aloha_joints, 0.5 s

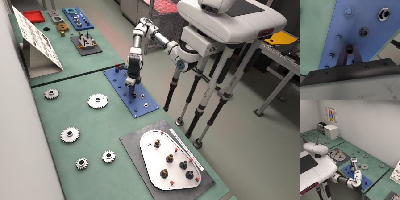R joints 79 101 -83 135 -78 87 -74, 568 -61 24, 0 0 -100, -76 -64 0, 19. Torso joints 575. Base. Camera 1008 650 832, -44 -53 -72, -84 53 13
[1.387, 1.762, -1.455, 2.362, -1.357, 1.517, -1.290, 0.17, 0.575, 0.000, 0.000, 0.000]

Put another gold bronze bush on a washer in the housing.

[1.258, 1.868, -1.280, 2.311, -1.163, 1.577, -1.198, 0.00, 0.575, 0.000, 0.000, 0.000]
